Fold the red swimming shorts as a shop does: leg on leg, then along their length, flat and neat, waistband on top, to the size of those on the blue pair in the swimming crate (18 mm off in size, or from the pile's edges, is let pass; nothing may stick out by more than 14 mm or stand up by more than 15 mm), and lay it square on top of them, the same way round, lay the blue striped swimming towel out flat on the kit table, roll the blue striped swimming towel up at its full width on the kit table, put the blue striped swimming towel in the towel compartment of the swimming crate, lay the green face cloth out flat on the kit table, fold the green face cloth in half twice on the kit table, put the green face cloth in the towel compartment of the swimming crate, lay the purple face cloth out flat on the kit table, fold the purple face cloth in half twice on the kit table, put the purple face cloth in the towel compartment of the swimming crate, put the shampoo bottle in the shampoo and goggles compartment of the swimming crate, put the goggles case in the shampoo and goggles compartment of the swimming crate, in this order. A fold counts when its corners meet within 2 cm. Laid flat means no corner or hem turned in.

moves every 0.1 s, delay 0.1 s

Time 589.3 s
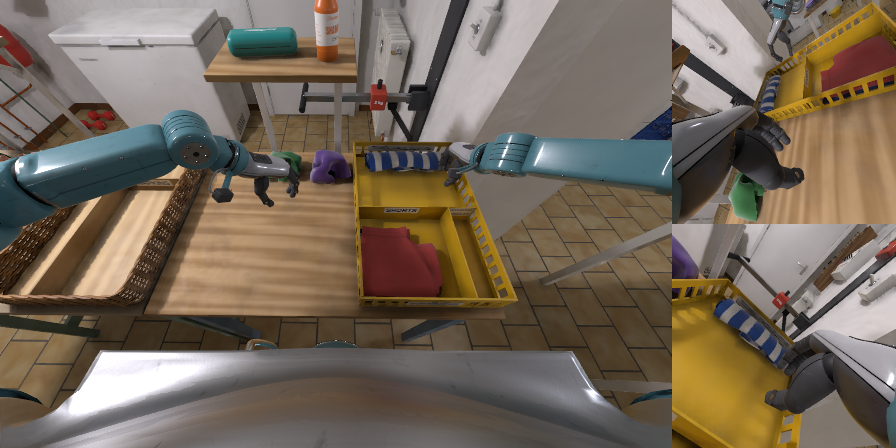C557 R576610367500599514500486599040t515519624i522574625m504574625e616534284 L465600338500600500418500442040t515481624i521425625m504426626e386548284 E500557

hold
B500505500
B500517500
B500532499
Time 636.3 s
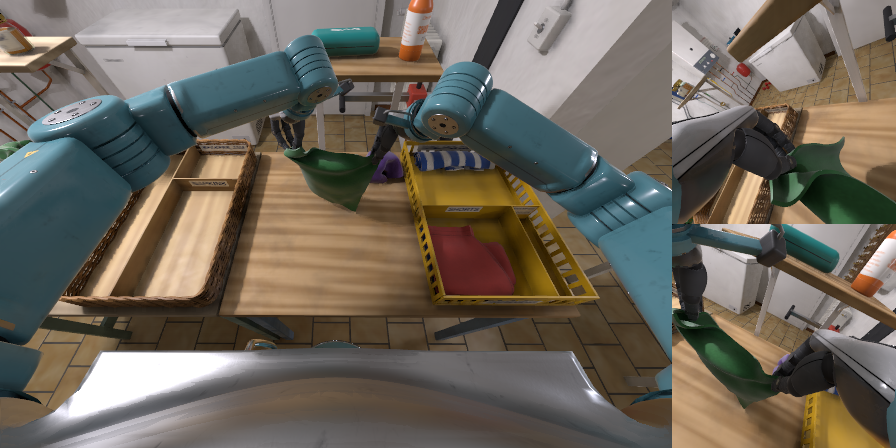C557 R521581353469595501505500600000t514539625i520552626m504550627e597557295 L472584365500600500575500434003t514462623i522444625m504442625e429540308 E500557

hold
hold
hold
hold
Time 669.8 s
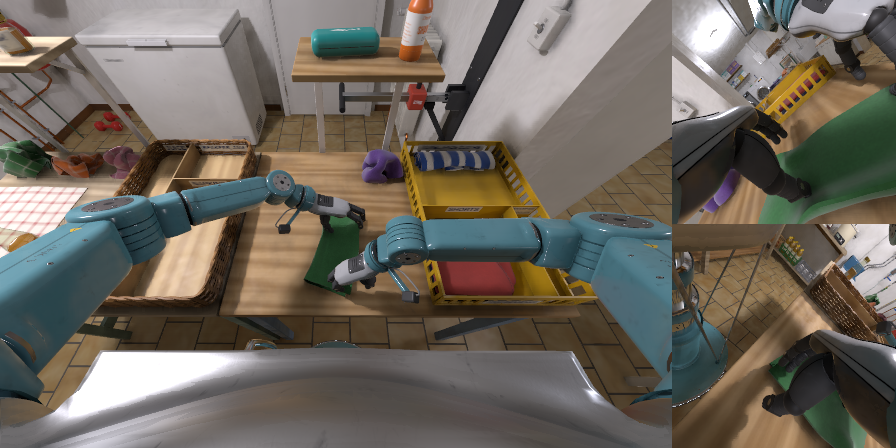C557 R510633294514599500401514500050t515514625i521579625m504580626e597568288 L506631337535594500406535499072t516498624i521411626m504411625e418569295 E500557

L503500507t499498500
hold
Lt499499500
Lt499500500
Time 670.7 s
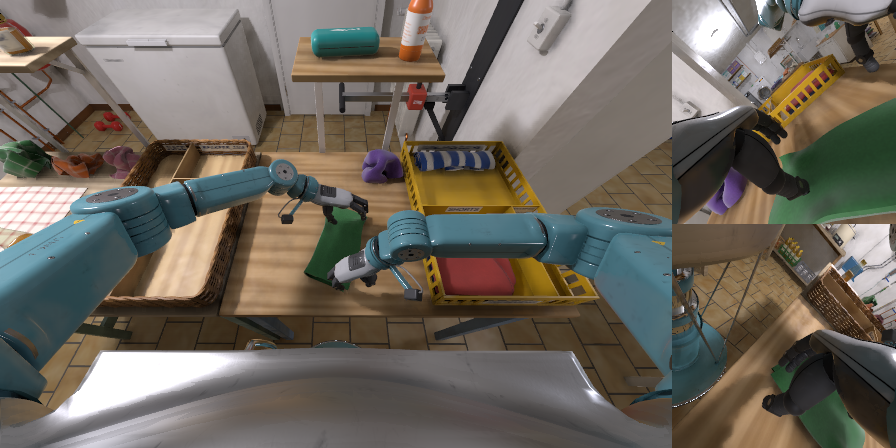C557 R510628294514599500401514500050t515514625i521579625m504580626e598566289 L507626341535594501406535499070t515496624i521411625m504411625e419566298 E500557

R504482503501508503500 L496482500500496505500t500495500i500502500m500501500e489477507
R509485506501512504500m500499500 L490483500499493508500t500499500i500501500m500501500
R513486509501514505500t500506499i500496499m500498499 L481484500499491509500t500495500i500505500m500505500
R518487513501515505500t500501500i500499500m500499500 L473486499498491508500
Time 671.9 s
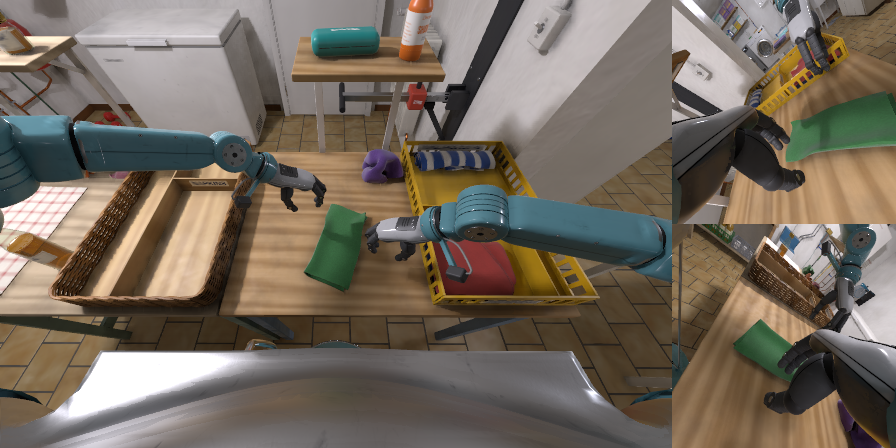C557 R528613308500600500409500542042t515519624i521575625m504576625e618556275 L479611340508600503404509474043t515483624i521424626m504425625e398535297 E500557

Rt500500501 Lt500499500
hold
Lm500501500
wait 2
R501500503 L502502493500496500500
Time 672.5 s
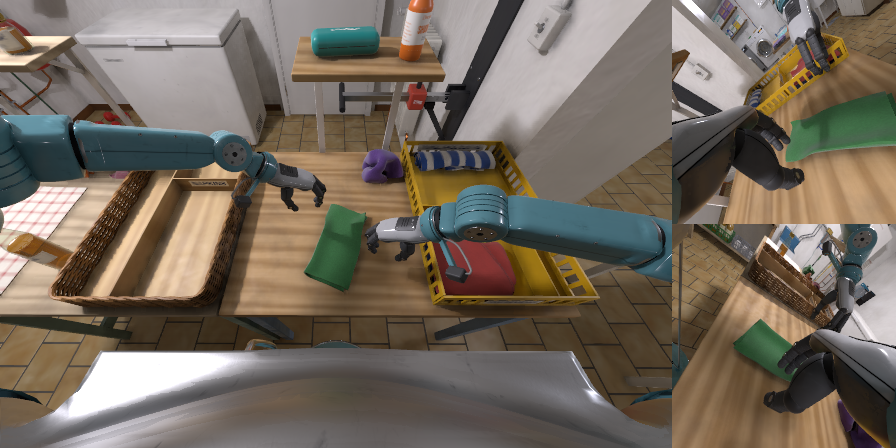C557 R528613308500600500409500542042t515519625i521575625m504576625e618556275 L479611340508600503404509474042t515482624i521425626m504425625e398535297 E500557

R503500506501499501500 L504503487500493500500
R504500508 L506502483500493500500e507474504
R504500508501499501500 L505502482500493500500e506479503
R504500508500499502500 L506503479500493499500e499497499
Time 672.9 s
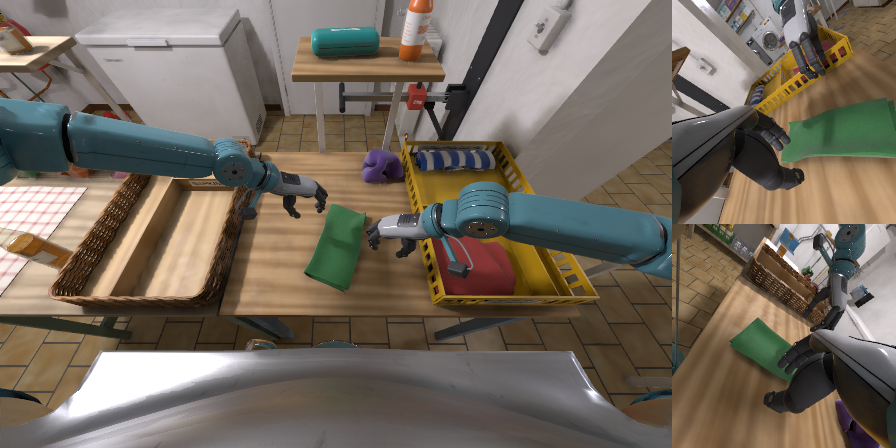C557 R529614311499600501409498540042t515519625i521575625m504576625e618556275 L481612334508600504407509464042t515482624i521425626m504425625e400527298 E500557

R505501510500498502500 L508506474499490499500
R506501513501498502500 L509506472500487499500m500499500
R506501516501498502500 L508506472501484500500
R508501518501498503500e501494502 L509507470501483499500
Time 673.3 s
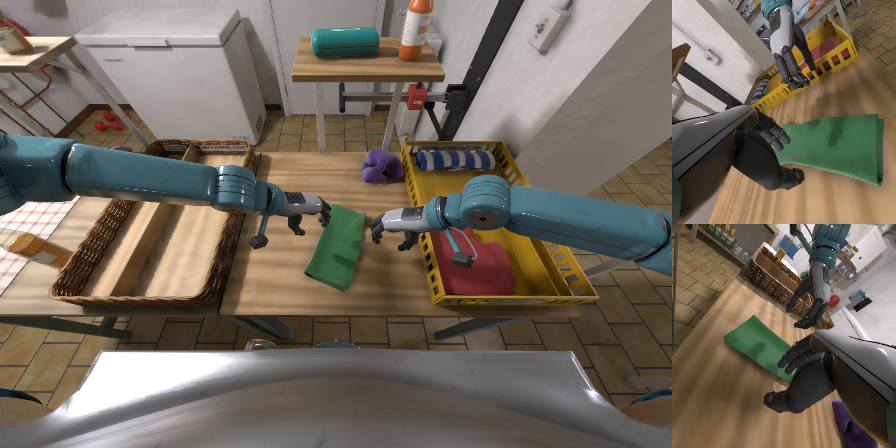C557 R531614315496600501408496538042t515519625i521575625m504576625e619555275 L484614324508600505413509451042t515482624i521425626m504425625e395537295 E500557

R508501518501497503500 L510509470501482499500
R509501518502497503500 L510510471501482499500
R508501519502497503500 L509511474501482499500
R509501519501498503500 L507511477501482499500
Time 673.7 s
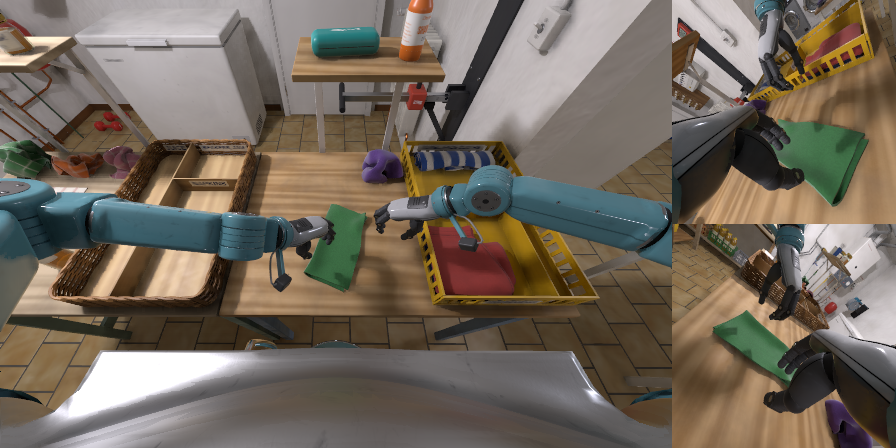C557 R535614323492600503406491534042t515519625i521575625m504576625e619553275 L488618312508599508429511430042t515482624i521425626m504424625e395555290 E500557

R508501518501497503500 L506512481501482500500e517529496
R508501518501497503500 L505512485501482500500e520527497
R506501514501498502500 L504512489501482500500
L503513492500482499500
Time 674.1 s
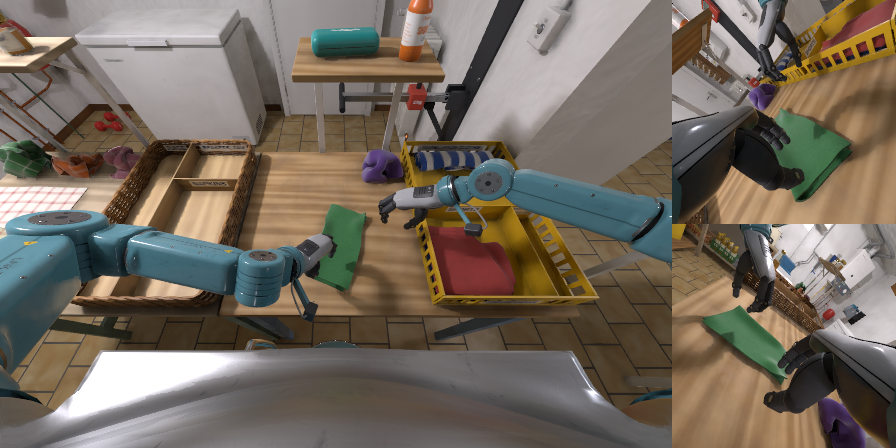C557 R538615331487599504406486530042t515519625i521575625m504576625e618554277 L490623304506599511450512414042t515482624i521425626m504424625e401568288 E500557

R501500501 L501514495500487500500
L500517498501494500500
L500520500
L500521500e502505496
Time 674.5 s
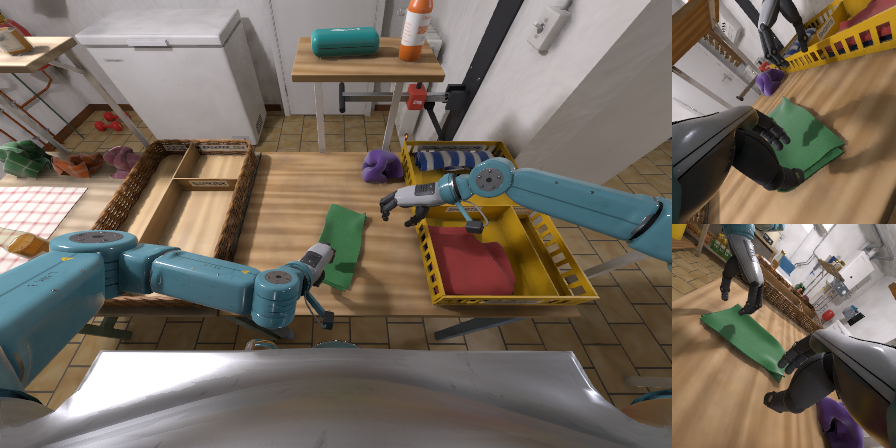C557 R538615332487599504406486530042t515519625i521575625m504576625e618554277 L491629303505599512464513408042t515482624i521425626m504424625e407577285 E500557

L500519500
L500514500
L500509500
hold
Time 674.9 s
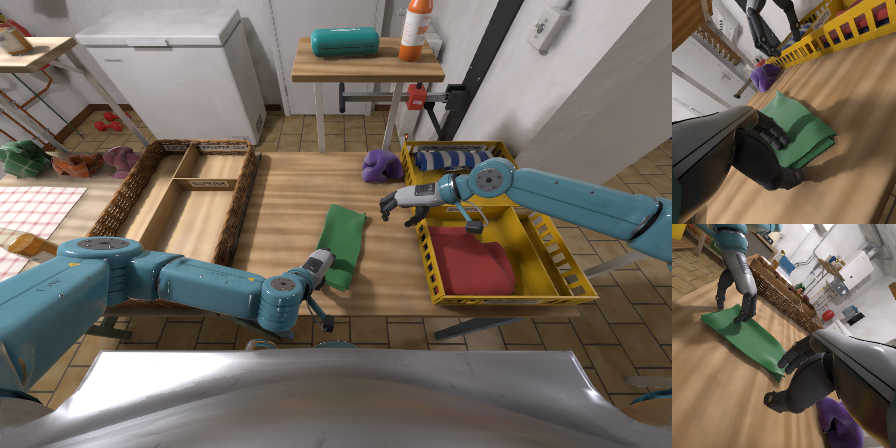C557 R538615332487599504406486530042t515519625i521575625m504576625e618554277 L491636303505599513464514408042t515482624i521425626m504424625e407579283 E500557

hold
Li500501500m500501500
L500503501501500500500t501498500i500502500
L500503502t501492499i500506499m500503499
L500504502502500500500t502483497i500510498m500505499
L500504503t502481497i500511498m500506499
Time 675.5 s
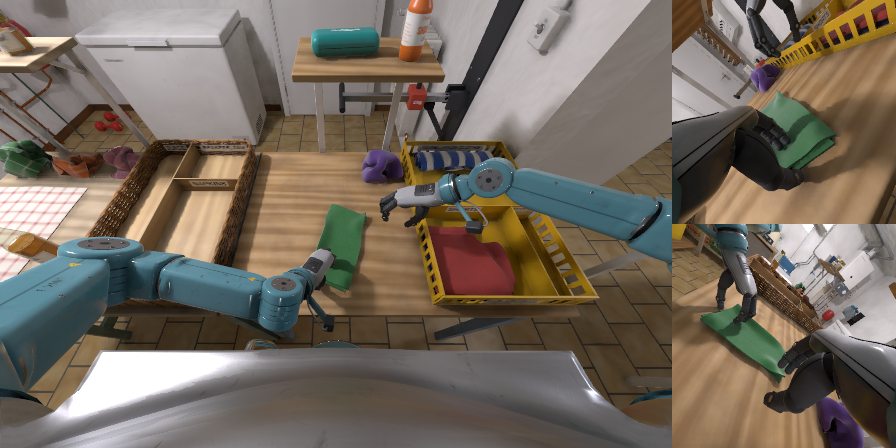C557 R538615332487599504406486530042t515519625i521575625m504576625e618554277 L491636303505599513464514408040t515482624i521427625m504425625e408579283 E500557

L501502503t502478494i499514496m500508498
L501501502501500499500t501482494i499514496m500509498
L500502502502500499500t501486495m500508499
L500502501t501490497i500510498m500506499
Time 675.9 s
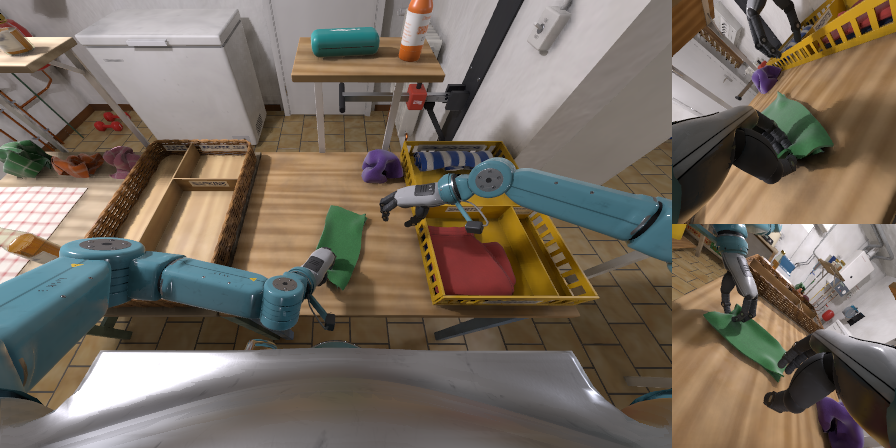C557 R538615332487599504406486530042t515519625i521575625m504576625e618554277 L492636305506599515464517408007t516460620i520440622m504435623e408579282 E500557

L500502501501500500500t502490497i500509498m500505499
L500503501501500500500t502488496i500510498m500506499
L500503501502500499500t502487495i500510497m500506499
L500503502502500499500t502487495i500511497m500506499
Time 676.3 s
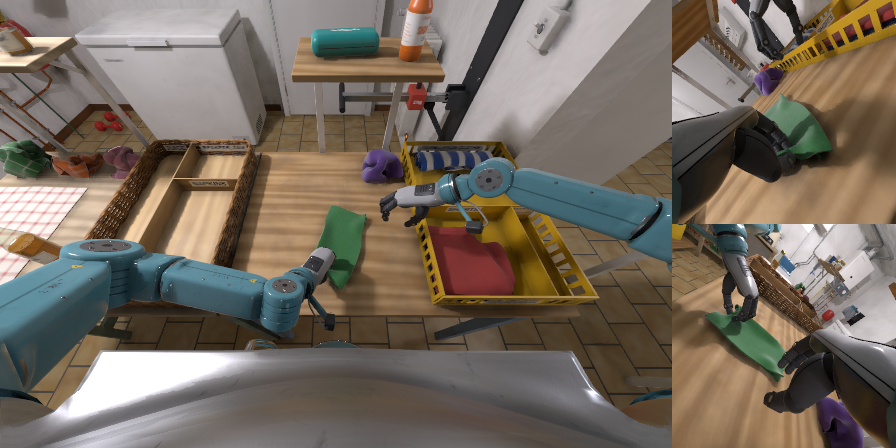C557 R538615332487599504406486530042t515519625i521575625m504576625e618554277 L492636305507598517464519408004t516459621i521442623m504439623e408580282 E500557

L500503502502500500500t502487495i499511497
L500503502503500500500t502486494i499512496m501505498
Lt501486495m501505498
Lt501488496i500510497m500504499
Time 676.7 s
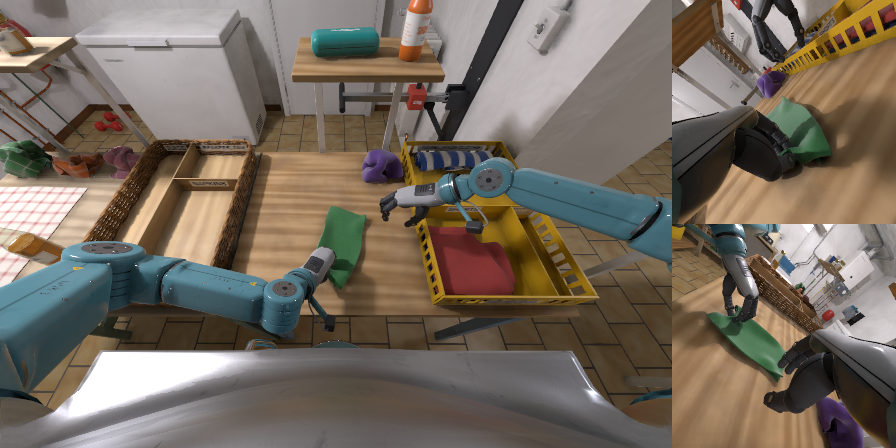C557 R538615332487599504406486530042t515519625i521575625m504576625e618554277 L493636306508597521465523409001t516458621i521443624m504441624e408580282 E500557

Lt502486495i499512496m500506499
Lt502485494i499513495m500506498
Lt502483494i499514495m500507498
Lt502483493
hold
Lt502482492i499515494m501507497
hold
Li500515494
hold
L499502501
L499500501m500508497
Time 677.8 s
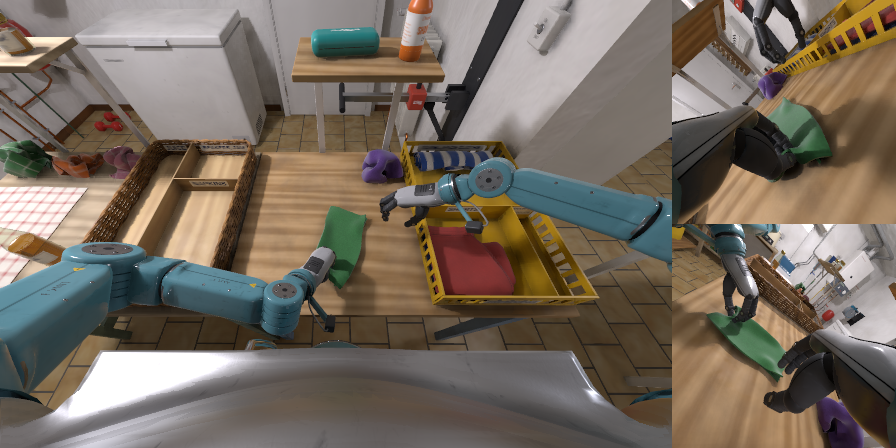C557 R538615332487599504406486530042t515519625i521575625m504576625e618554277 L493636306509597522465524410001t516458622i521443624m504442625e408581282 E500557

L499497501
L499494501
L500490502498500500500e500493507
L501486505495500502500t502481492
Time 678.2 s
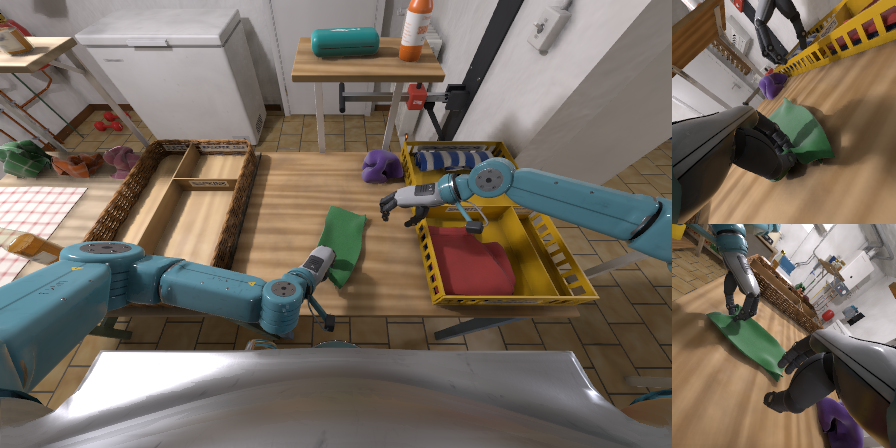C557 R538615332487599504406486530042t515519625i521575625m504576625e618554277 L492634307508597522465523409000t516458622i522444625m504443625e407580282 E500557

L503483508493499503500
L503481510492499503500i498515494
L503482510491499503500
L503486508491499504500
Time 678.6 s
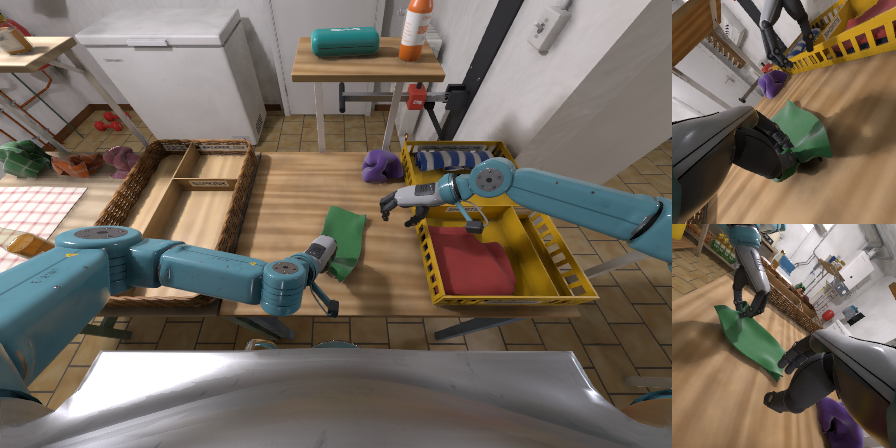C557 R538615332487599504406486530042t515519625i521575625m504576625e618554277 L493628309505599513465514407000t516458622i521443625m504443625e409575287 E500557

L503491505493500503500i500516494m501508497
hold
L500499501i499516493
Lt501480491i498516493m500508496
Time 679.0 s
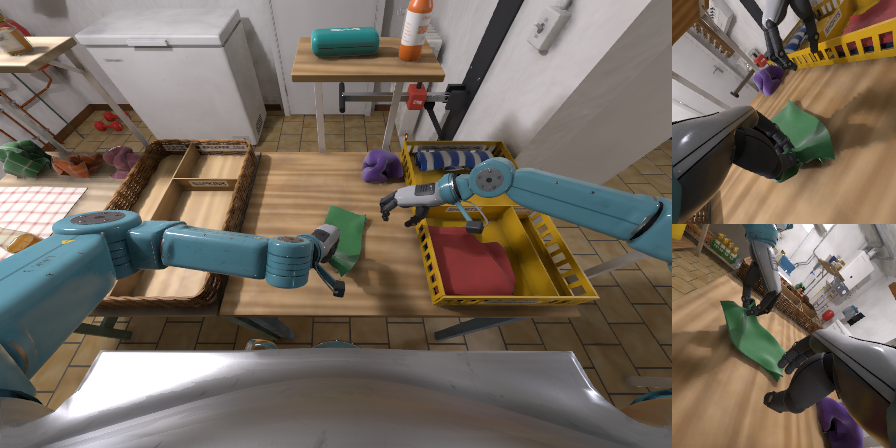C557 R538615332487599504406486530042t515519625i521575625m504576625e618554277 L494624311501600503465504406000t517459622i522444625m505443625e411572291 E500557

hold
hold
hold
L502491510496499502500
L505483520491499503500e510481517
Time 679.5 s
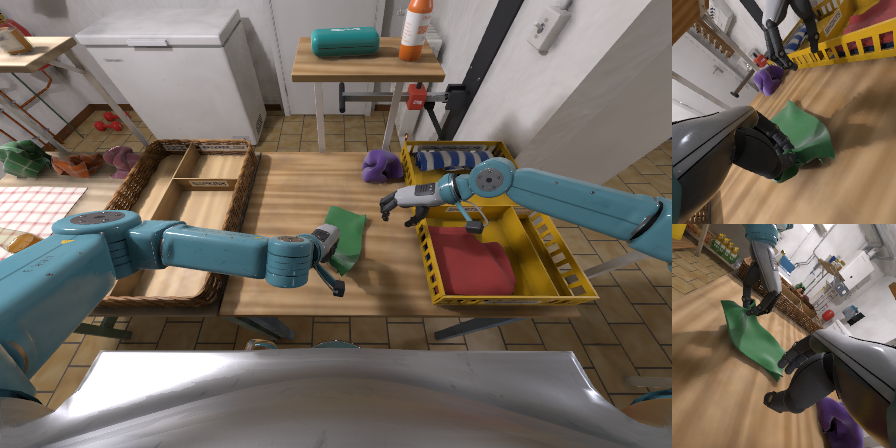C557 R538615332487599504406486530042t515519625i521575625m504576625e618554277 L494624311501600503465503406000t516459622i521444625m504444625e412571292 E500557

L507482526489499504500
L507488526489499504500
L508494527489499504500
L509499529489500504500
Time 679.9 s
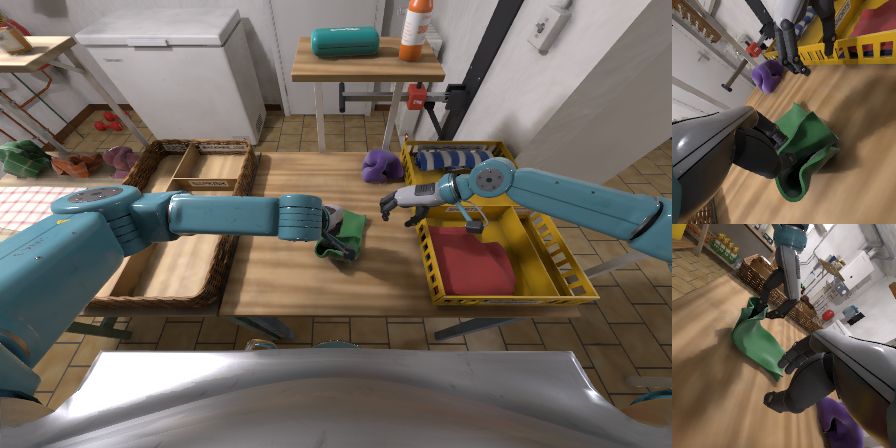C557 R538615332487599504406486530042t515519625i521575625m504576625e618554277 L496617321495599487467486407000t516459622i521445625m504444625e418563298 E500557

L510502530490500503500
L510504530491500503500
L509508528492500503500
L508512527493500502500
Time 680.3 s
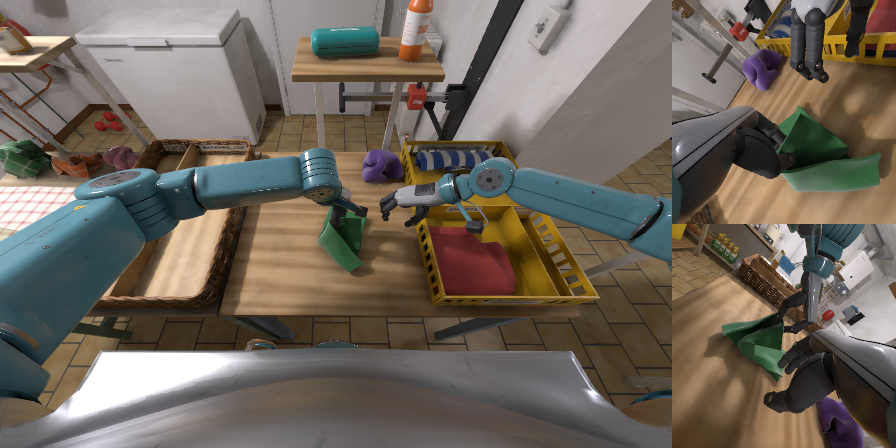C557 R538615332487599504406486530042t515519625i521575625m504576625e618554277 L500618332491596474468472409000t516459622i521445625m504444625e425561301 E500557

L507516524494500502500
L506517521495500502500
L505517517496500502500
L504516513497500501500
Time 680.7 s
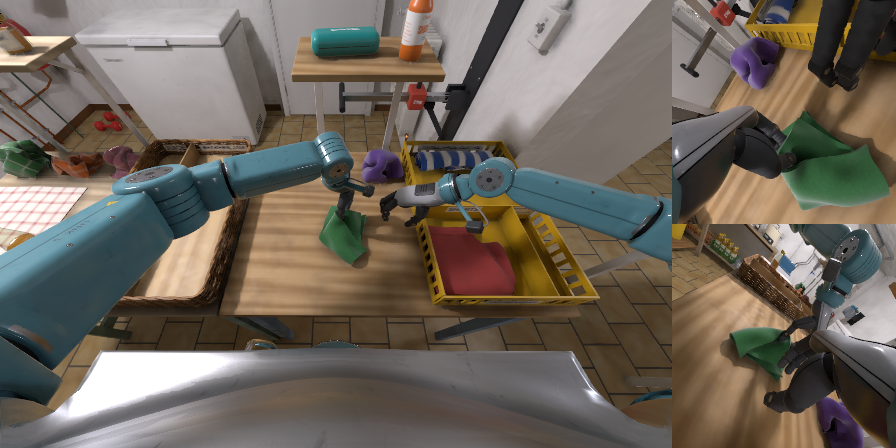C557 R538615332487599504406486530042t515519625i521575625m504576625e618554277 L503624342487592464469462413000t516459622i521445625m504444625e437561303 E500557

L502513510497500501500
L502509507497500501500
L501505503
L500502501
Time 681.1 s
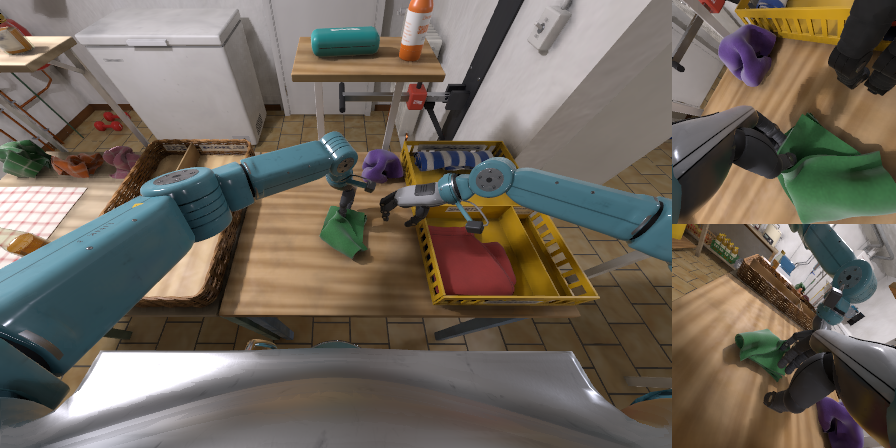C557 R538615332487599504406486530042t515519625i521575625m504576625e618554277 L504629346486590459469457415000t516459622i521445625m504444625e446562302 E500557

hold
hold
L500500500506499498500t501484494i499513495m501506498e489499501
L500500500512499496500t501486495i499511496m501505498
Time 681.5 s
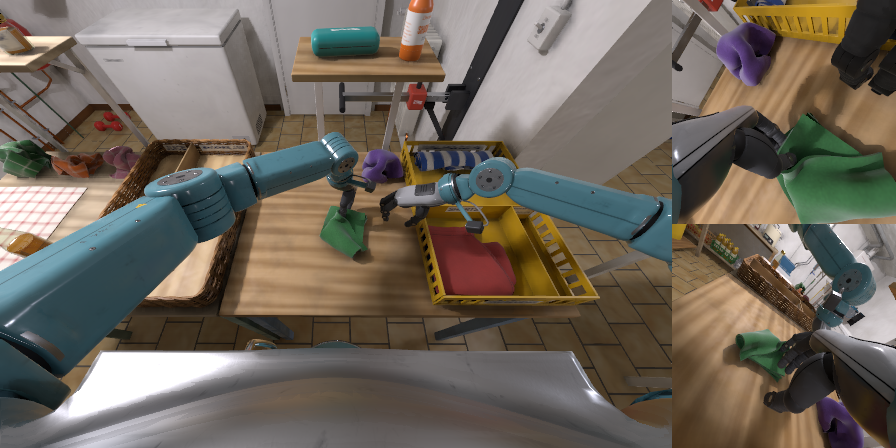C557 R538615332487599504406486530042t515519625i521575625m504576625e618554277 L504630347486590460470457415000t516459622i521445625m504444625e446562302 E500557

L500499500514499495500t500490497i499508497m500504498
L500500500514499495500t499500500i500502499m500500499
L500500501514499495500t499508501i500496500m500496500
L501501502514500495500t499507501i500497500m500497500
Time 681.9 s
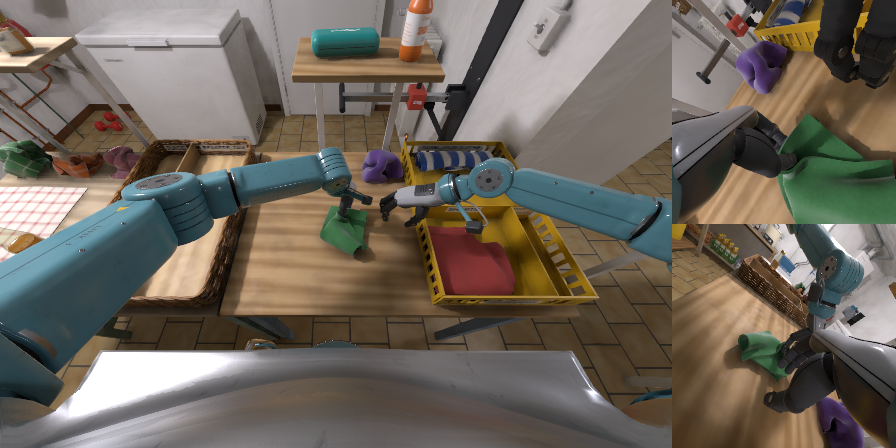C557 R538615332487599504406486530042t515519625i521575625m504576625e618554277 L504630348494598482469481407003t516461623i521443625m504442625e435564301 E500557

L501501504513500495500t499513501i500491500m500492500
L502502505513499495500t500505501i500496500m500497500
L503502508512499496500t500507500i500493500m500494500
R500500500500501500500m500499500 L504502509510500497500t500509500i500490500m500490500
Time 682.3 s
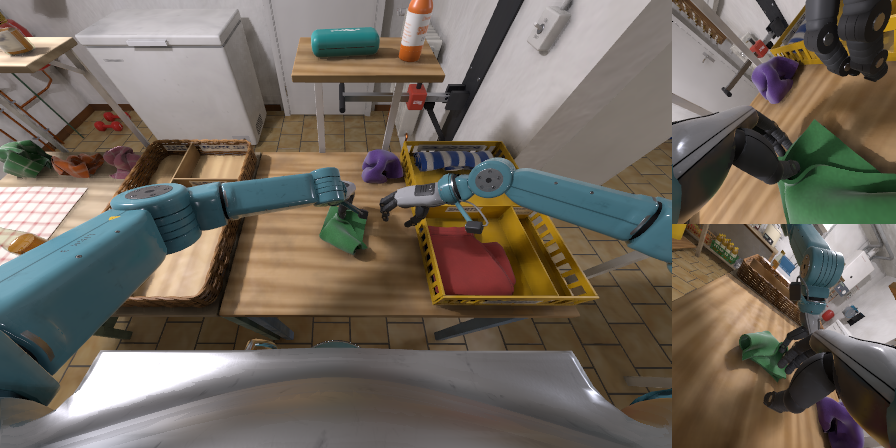C557 R538615332487599504406486530042t515519625i521575625m504576625e618554277 L505631350500600499469499405019t515470624i521437625m504437625e431567300 E500557

R499500500499508498500 L504498511508500497500t500509500
R499499499497515497500t500501500i500499500m500499500 L504493512505500498500i500494500
R499497498497518496500 L503491513504500499500
R499497497496518496500t500502499 L502490512503501499500
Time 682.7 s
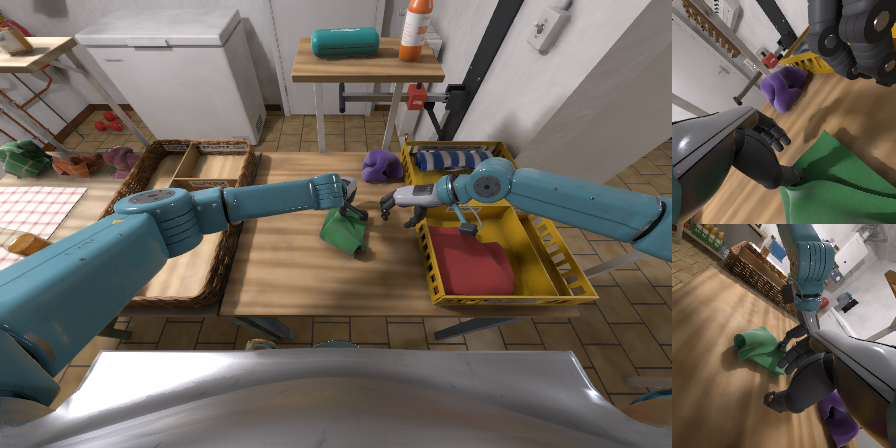C557 R538615332490599503411490543041t515519625i521575625m504575625e618553277 L507629356503600509469509405037t515479624i521427625m504427625e431569299 E500557

R499496497496518496500t500501500m500499500 L496488507501507500500e491488506
R498496497497519496500m500501500 L487486502499513501500t500501500
R498496496497519496500i500499500m500499500 L476483498498517502500
R498495496497519497500t500501500i500499500m500500501 L467481496497517502500
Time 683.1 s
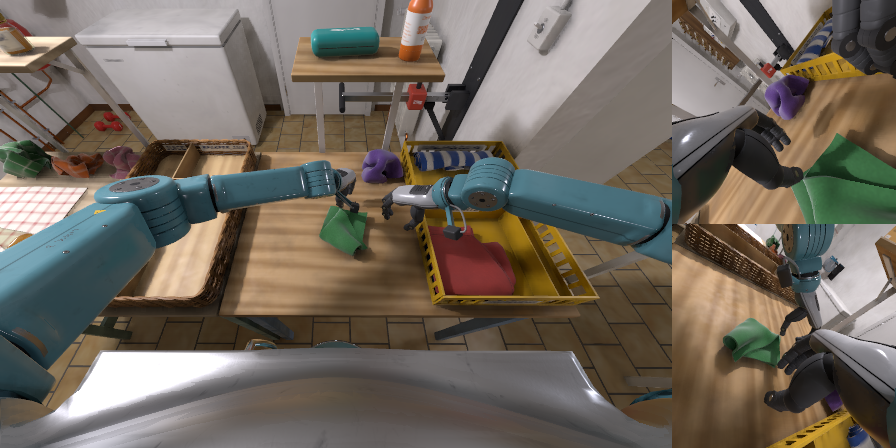C557 R538613330497600500425498566039t515520625i521574625m504575625e618553276 L504624358504600509457510410038t515480624i521427625m504427625e428564301 E500557

R498496497496519496500m500498500 L461480496497517502500
R497497497496519496500m500499500 L459481495497517502500
R497497498497518496500i500499500 L459482496497518502500e463472494
R498498499497518496500 L463485496496518502500i500499500m500499500e470473494
